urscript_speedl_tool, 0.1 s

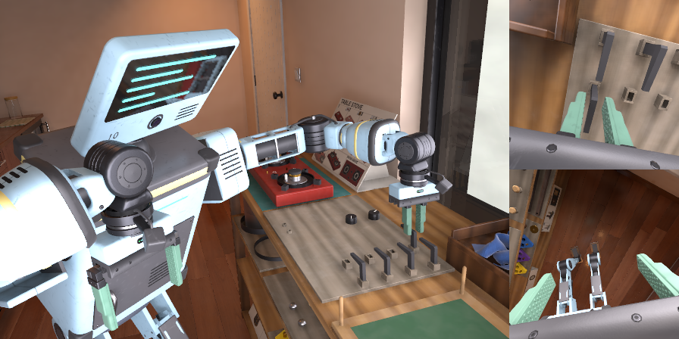R -195 370 502, 0 100 0, -63 0 -78, 110. L 363 506 894, 2 100 -8, -97 0 -25, 24. Base. Camera 1479, -3 33 94, 100 8 0

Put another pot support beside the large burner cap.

speedl(in_tool([0.000, 0.000, 0.000, 0.00, 0.00, 0.00]), a=5) # right
rq_move(0) # right
speedl(in_tool([-0.001, -0.002, 0.064, 0.00, 0.00, 0.00]), a=5) # left
rq_move(200) # left
set_base([0.000, 0.000, 0.00])
